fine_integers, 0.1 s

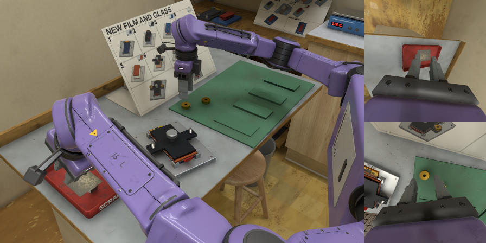R 576 -275 72, 0 0 -100, 1 -100 0, 44. L 672 237 158, 46 -20 -86, 79 -34 50, 26. Base. Camera 287 637 654, 25 -76 -59, -95 -31 0
57649,-27475,7179,31409,218,61,4355,67173,23692,15834,22313,14712,3948,2603,0,0,0

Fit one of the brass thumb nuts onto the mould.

57614,-27389,6261,31398,189,63,4355,67171,23699,15840,22316,14713,3953,2603,2,1,0
